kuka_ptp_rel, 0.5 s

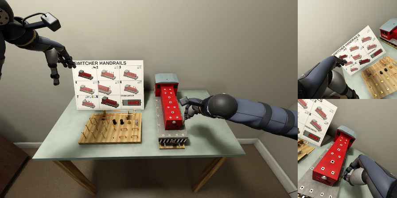R joints 76 59 -80 127 -135 74 -98, 511 -181 940, 8 16 -98, 99 -11 7, 0, tips 15 41 125, 17 54 126, 6 44 68, -10 41 61, -22 40 55. L joints 74 43 -27 105 57 -115 33, 539 288 1153, 0 0 -100, -100 0 0, 96, tips 15 12 123, 21 -106 124, 4 -106 125, -13 -107 122, -28 -104 102. Torso joints 652. Base. Camera 135 -2 1372, 76 -2 -65, -2 -100 0

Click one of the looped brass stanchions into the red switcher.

R: PTP_REL {A1 -0.33, A2 0.03, A3 -0.16, A4 0.09, A5 -0.46, A6 -0.16, A7 0.20}
